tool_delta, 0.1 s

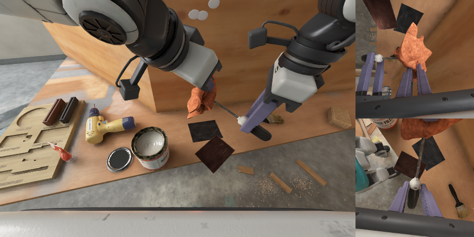R 197 269 198, -6 100 0, 51 3 86, 32. L 78 194 271, 53 70 47, -67 0 74, 10. Base. Head 0 51. Camera 1364, 0 78 62, 100 0 0

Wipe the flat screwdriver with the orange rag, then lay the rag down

R500500500500500500469 L490496490500500501495 B500500500
